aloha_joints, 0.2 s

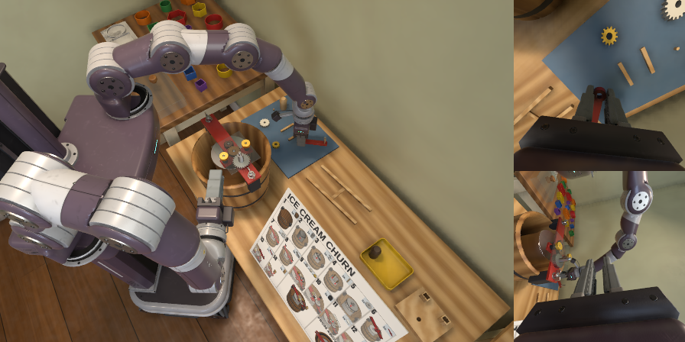R joints 13 28 47 103 -105 -91 93, 330 -27 387, -4 100 0, 0 0 100, 17. L joints 15 77 13 58 -1 31 -22, 531 316 71, 0 1 -100, 13 99 1, 23. Torso joints 826. Base. Camera 508 -413 1078, -11 51 -86, 99 8 -8
[0.263, 1.351, 0.226, 1.014, -0.009, 0.546, -0.382, 0.24, 0.219, 0.492, 0.815, 1.789, -1.834, -1.582, 1.616, 0.18, 0.826, 0.000, 0.000, 0.000]

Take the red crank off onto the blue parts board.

[0.264, 1.405, 0.216, 0.969, -0.009, 0.546, -0.384, 0.00, 0.219, 0.492, 0.815, 1.789, -1.834, -1.582, 1.617, 0.18, 0.826, 0.000, 0.000, 0.000]
